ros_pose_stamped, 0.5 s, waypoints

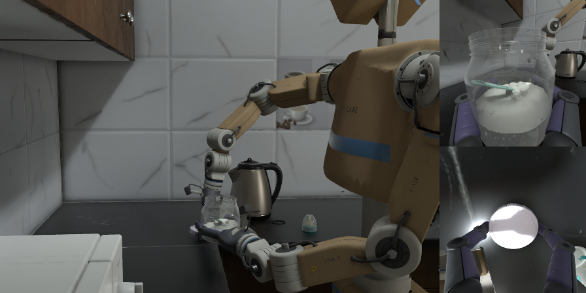R 391 -484 18, 21 -4 -98, -20 -98 0, 77, tips 0 -46 146, 0 48 146. L 382 -123 158, 42 -90 14, -91 -42 0, 58, tips 0 41 144, 0 -35 145. Camera 473 1042 485, -9 -99 -12, -100 9 0
right_pose: {position: {x: 0.3913, y: -0.4841, z: 0.0183}, orientation: {x: 0.989, y: -0.099, z: 0.105, w: 0.010}}
right_gripper: {position: 0.0769}
right_thumb: {thumb_x: 0.0000, thumb_y: -0.0458, thumb_z: 0.1458}
right_index: {index_x: 0.0000, index_y: 0.0476, index_z: 0.1464}
left_pose: {position: {x: 0.3817, y: -0.1234, z: 0.1581}, orientation: {x: 0.552, y: -0.351, z: 0.638, w: 0.406}}
left_gripper: {position: 0.0585}
left_thumb: {thumb_x: 0.0000, thumb_y: 0.0405, thumb_z: 0.1442}
left_index: {index_x: 0.0000, index_y: -0.0345, index_z: 0.1447}

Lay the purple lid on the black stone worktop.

right_pose: {position: {x: 0.3907, y: -0.4847, z: 0.0182}, orientation: {x: 0.990, y: -0.097, z: 0.104, w: 0.009}}
right_gripper: {position: 0.0947}
right_thumb: {thumb_x: 0.0000, thumb_y: -0.0565, thumb_z: 0.1459}
right_index: {index_x: 0.0000, index_y: 0.0551, index_z: 0.1466}
left_pose: {position: {x: 0.3815, y: -0.1230, z: 0.1588}, orientation: {x: 0.551, y: -0.353, z: 0.639, w: 0.405}}
left_gripper: {position: 0.0436}
left_thumb: {thumb_x: 0.0000, thumb_y: 0.0061, thumb_z: 0.1353}
left_index: {index_x: 0.0000, index_y: 0.0092, index_z: 0.1279}
